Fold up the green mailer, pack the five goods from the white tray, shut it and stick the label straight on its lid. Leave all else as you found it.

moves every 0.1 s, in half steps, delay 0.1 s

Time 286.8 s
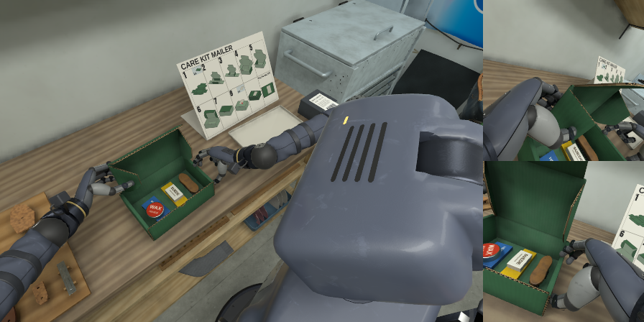C551 R479671375453588489433473569066t513509624i527592625m506587625r491541565l479539558e590622397 L425649354575538555554514417040t515484624i521428625m504429625r488430621l472427610e411602238

L460496459496480511500t500514500i500486501m500484500r500485501l501484500
L465490464493474515500t500502500i500498501m500495500r500494500l500493499
L466484468490472518500t500503500i500497500m500495500r500495500l500497500
L470476475486474519500t500499500i500499500m500498500r500497499l500497500
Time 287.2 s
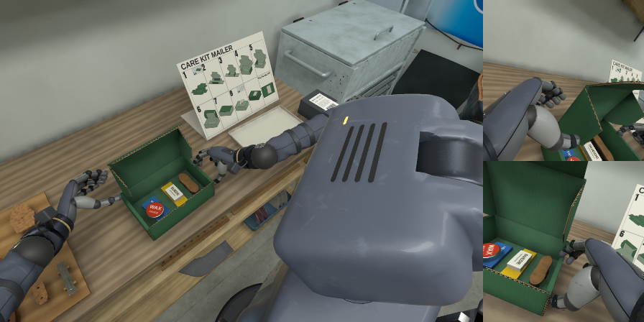C551 R479671375453588489433473569066t513509624i527592625m506587625r491541565l479539558e590622397 L417648345563545563564516425066t515495624i521414625m504415625r488415622l473413610e412602224

L476466487480478518500t500499500l500498500
L482460498475480519500t500497500i500501500m500501500r500501500
L485456503474482519500
L485458503474484519500t500497500i500502500m500501500r500502500l500502500e515418517
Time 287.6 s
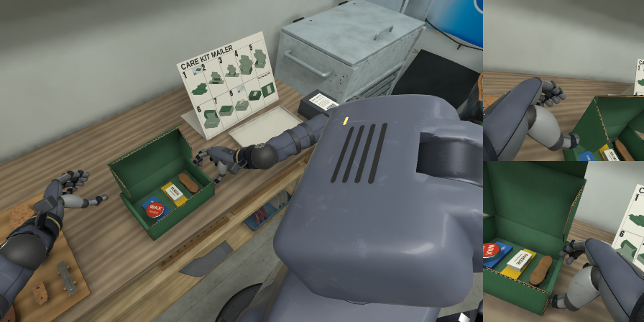C551 R479671375453588489433473569066t513509624i527592625m506587625r491541565l479539558e590622397 L411641341543562566574517435066t515494624i521413625m504413625r488413621l473411609e414592218

L485456505474484517500t500491500i500505500m500502500e516428520
L490460510473492513500t500497500i500503500m500501500r500502500e519422535
L495460525474502507500t500501500i500501500m500502500e526410552
L496462536477506501500t500502500l500501500e526426559
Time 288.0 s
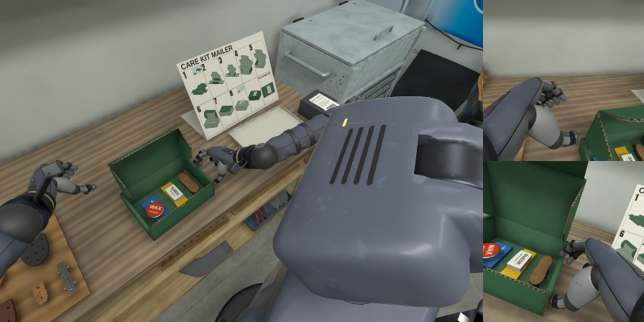C551 R479671375453588489433473569066t513508624i527592625m506587625r491541565l479539558e590622397 L408632341528578556579514440056t515487624i521417625m504415625r488415621l473413609e417575223

L497458544478510497500e511466553
L499454553475518493500m500501500e494504556
L503458552477520491500r500501500
L507468542481516494500i500501500
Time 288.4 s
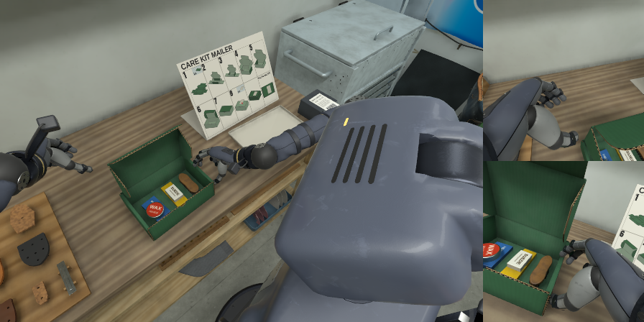C551 R479672375453588489433473569066t513508624i527593625m506587625r491541565l479539558e590622397 L408622349533586538574502433058t515490624i521417625m504416625r488416622l473414609e420566236

L504480529489510496500
L501492515
hold
L495502503500500500500
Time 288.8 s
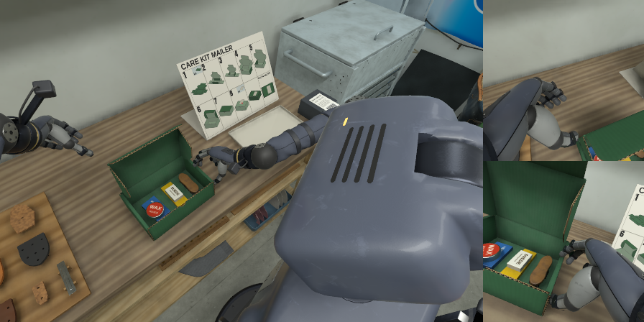C551 R479672375453588489433473569067t513508624i527592625m506587625r491541565l479539558e590622397 L410617354539588527568493427057t515490624i521417625m504417625r488416622l473414609e420567244

hold
hold
hold
hold
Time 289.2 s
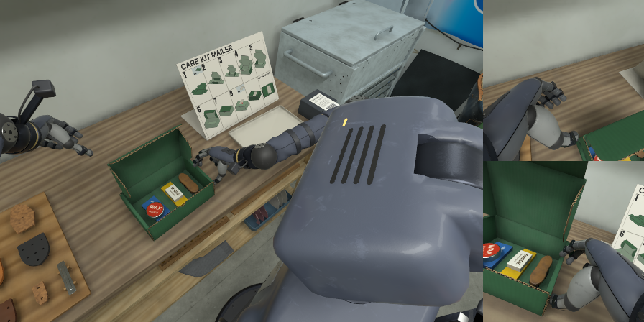C551 R479672375453588489433473569066t513508624i527592625m506587625r491541565l479539558e590622397 L410617354539588527568493427057t515490624i521417625m504417625r488416622l473414609e420567244

L495504503
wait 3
L513506515496500499500m500501500l499501500
L533510529490500498500t500499500m500500501r500501500
L556512546484500499500t500494500i500503500m500501500l500501500
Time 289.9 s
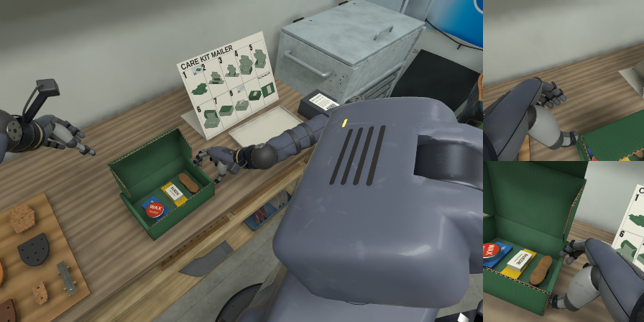C551 R479671375453588489433473569066t512508624i527592625m506587625r491541565l479539558e590622397 L412618356539588526568491427057t515490624i521417625m504417625r488416622l473415609e420567245

L572516554480500498500t500499500i500501500r500501500l500501500e531470574
L574518544484500501500e534470562
L566518524491498502500m500501500
L560522498501498506500e514482503
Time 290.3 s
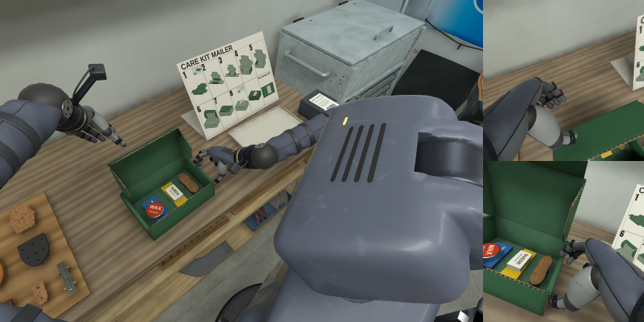C551 R479672375453588489433473569067t513508624i527592625m506587625r491541565l479539558e590622397 L427621365539591515568482429054t515488624i521419625m504418625r488417622l472416609e426561259

L555524481508500510500e506482481
L553524472512500511500e502484472
L554526468512500511500e496496472
L548532467510500510500e489506475
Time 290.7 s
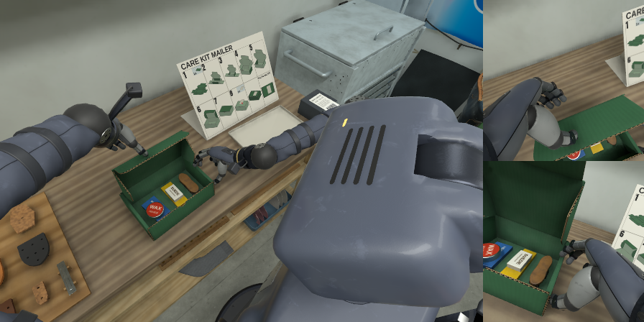C551 R479672375453588489433473569067t513508624i527593625m506587625r491541565l479539558e590622397 L440625360532592521569492428054t515488624i521419625m504419625r488417622l472416609e428557257

L540538467510500510500
L533544468510500510500
L531546472510500510500
L521548480512500511500
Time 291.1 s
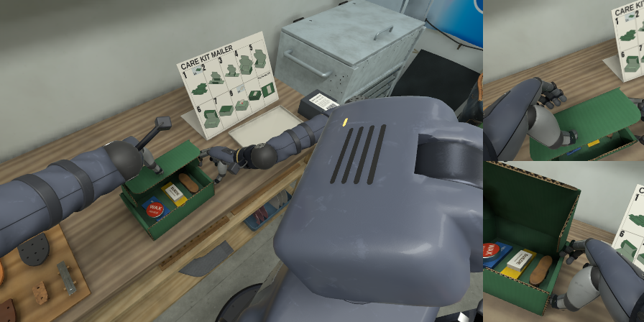C551 R479672375453588489433473569067t513508624i527593625m506587625r491541565l479539558e590622397 L449633353524593528569504428054t515487624i521419625m504419625r488417622l472416609e426558253

L513550488516500514500
L508552493519500518500
L505552497521500519500
L500548502519500516500e479558522
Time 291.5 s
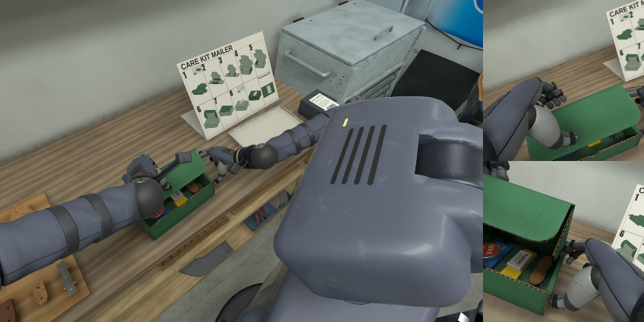C551 R479672375453588489433473569067t513508624i527593625m506587625r491541565l479539558e590622397 L452643349513591540568521429056t515490624i521419625m504419625r488417622l472416609e421567254

L494544507517500516500t500498500
L492544509517500518500t500496500e481570521
L490544510519500518500e477586512
L490542510519498518500t501495501e481592510
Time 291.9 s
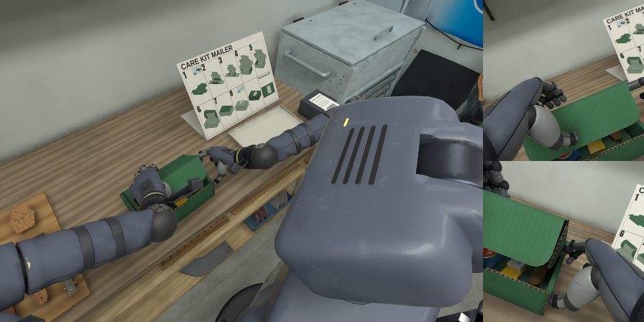C551 R479672375453588489433473569067t513508624i527593625m506587625r491541565l479539558e590622397 L452651350503586552563538433056t515490624i521419625m504419625r488418622l472416609e417580258

L490540508519498518500e486586507
L495538503519498518500e492576509
L501538496517498518500t500496500e495574505
L506532493512498513500i500502501m500501500r500507500l500506500e500564502
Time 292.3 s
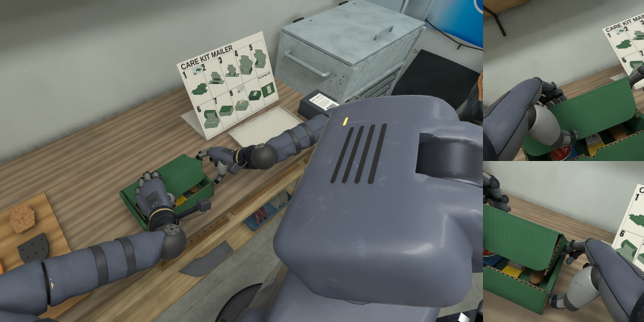C551 R479672375454588489433473569068t514508624i527594625m506587625r491541565l479539558e590622397 L452658350492577563558555440055t516488625i521419625m504418625r488417622l472416609e414597260

L506524491t500494499i500504500m500503499r500501500e501550496
L503516495502498502500e497524495
Lt501493499i500503500l500499500e500512500
Lt500493499m500504500r500501500l500499500
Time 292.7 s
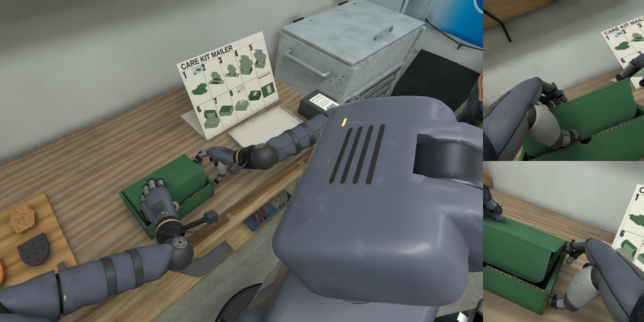C551 R479672375453588489433473569068t514508624i527593625m506587625r491541565l479539558e590622397 L454661348489574566555560442052t515488624i521421625m504418625r488416622l472420609e414607260

Lt500494500m500503500
Lt500497500i500501500r500501500
R499518504 L495504503498500500500t500498500m500502500
R499504506493496492500t501499500i497494501m500501500r500500501l500500501 L500504502495498497500t500499500m500501500r500501500
R498488510493492492500t501496500i497496501m500503500 L506506499487496495500t500500499i500499500m500499500r500499500l500499500
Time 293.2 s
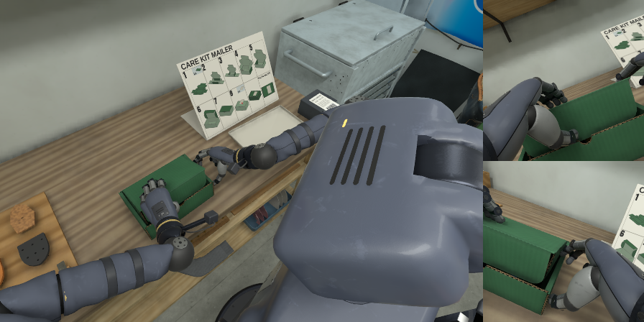C551 R479671375454588488433474569068t514508624i527594625m506587625r491541565l479539558e590622397 L454662348488575566555560442053t516488624i521421626m504418625r488416622l473419609e414608260

R498468512495488493500t501492500i497501501m500507500 L517506497479494493500t500501500i500497500m500498500r500497500l500497500
R503454513497488493500t500496500i499501500m500504500 L526508493473494490500t500499500i500498500m500499500r500499500l500498500e508478530
R516450510493494492500t500498500 L531510490471494490500t500502500i500498500m500499500r500499500l500498500e509476535
R531452507488500489500t500504500i500497500m500496500 L527508489469494491500t500505500i500496500m500498500r500496500l500496500
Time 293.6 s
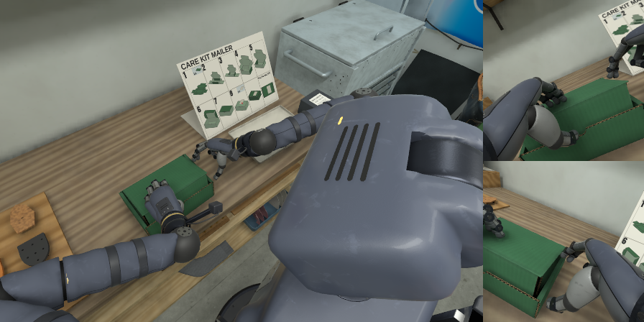C551 R479664377459590482426479564075t515502624i524592626m506592626r491541566l479539559e592616398 L458663346491585552561546436057t516489624i521419626m504414626r488413622l473417609e415605264

R542448505485506485500t500502500i500501500m500499500 L520506492467494491500t500507500i500492500m500495500r500492500l500494500
R546446504484508480500t500510500i500496500m500496499r500500499l500500499 L513506495467494491500t500504500i500495500m500498500r500496500
R538454504485506483500t500504500i500497500m500497500r500500501l500500501 L509504494469496491500t499504500i500495500m500497500r500498500l500497499
R528468502490504490500i500496500m500496500l500500501 L509506496469496491500r500502500l500497499e512472521
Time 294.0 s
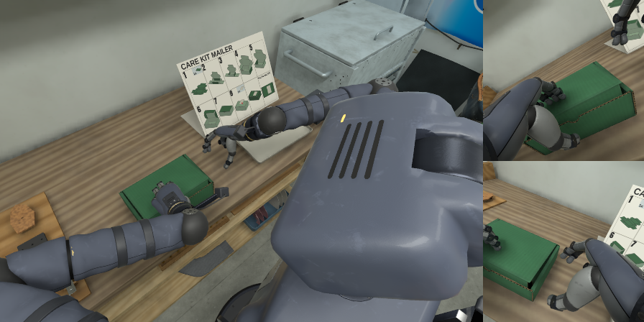C551 R489653378469591474428495569066t515508624i524589626m506589625r491541565l479539559e599607396 L462665344494595530567526430070t516494624i521412626m504407625r488407622l472410609e417600270

R514484501495502495500t500507500i500497500m500496500r499500500l501500500e511488498 L509512498469496493500
Rt501518499i499492500m500491499r499500497l501500497 L509518498470498496500t500501500
Rt500498500i500499500m500500501r500499500l501500500 L506518499476498499500m500503500
Rm500503500r500500501l500500501 L504516499482498500500
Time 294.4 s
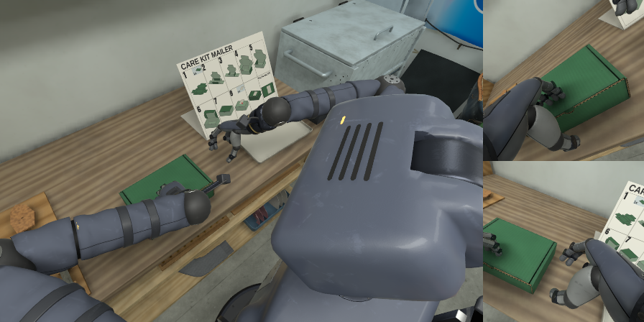C551 R492650378471591471429500570048t516519624i523583626m506581625r490540564l479539558e602604396 L464668343498600509569508428074t515497624i521410626m504405625r488409622l472408608e420595275

Rm500504500 Lm500504500
L501510496
L498510498496500497500m500506500
Lm500507500
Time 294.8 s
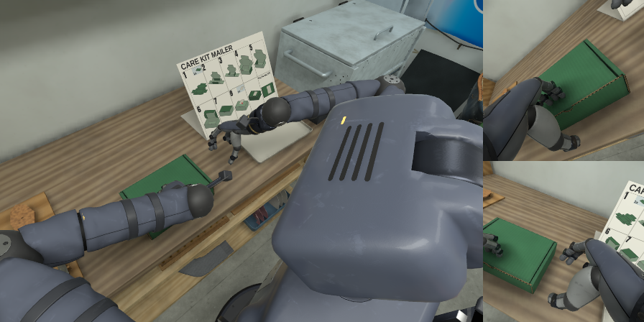C551 R492650378471591471428500570062t515508624i524585626m506585625r490540566l479539560e602604396 L464668343497600504569505428075t515497624i521409625m504404625r488409622l472408608e421595277

hold
Lm500505501
hold
Li500502500
R500500500
R502498498 L501510496m500503501
hold
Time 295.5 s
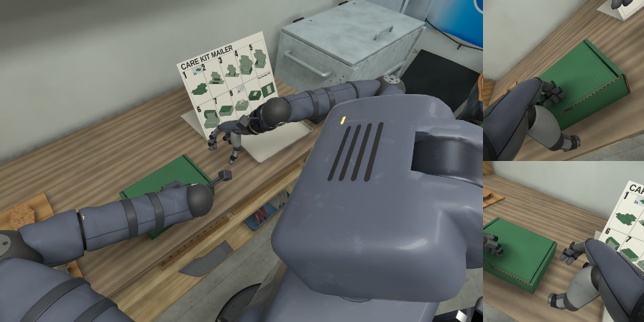C551 R492650378472591471428500570062t515508624i524585626m506585625r490540566l479539560e602604396 L464668343497600503569505428073t515497624i521409625m504409625r488409622l472408608e421595277

hold
hold
R513500515502502498500t500501500i500499500 L500488498m500503502
R533500529506504499500t500502500i500501500 L498466498496502497500t500498500m500502501r500501500
R558498545510506500500t500506500i500498500m500498500r500500499l500500499 L491452502498506498500t500499500m500502500
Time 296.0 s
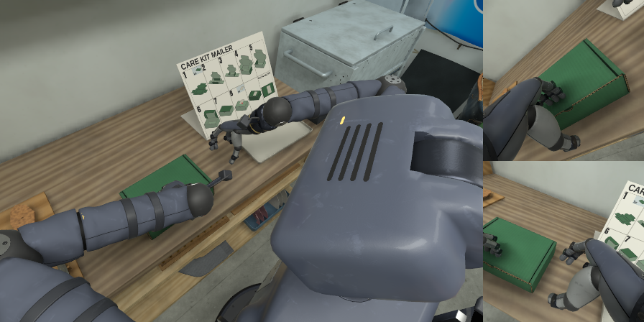C551 R493650379472592472429500570062t515508624i524585626m506585625r490540566l479539560e603604395 L464667342497600502569504428072t515497624i521410625m504409626r488409622l472408608e421594277

R574496556513508499500t500502500i500497500m500497500r500499500l501500500 L487456505498514500500t500499500m500500499r500502500l500502501e490466469
R579496562513510499500t500507500i500496500m500496500r500500499l500500499 L476470509498524500500t500494500i500503500m500501499r500502500e488470461
R579496564513510499500t500501500m500498500r500500501l500500501 L465482511496530499500t500496500m500503500r500502500l500503501e483486454
R577498563513510499500t500505500i500498500m500498500r500501500l500500499 L458488514494534499500t500492500i500504500r500503500e482492451
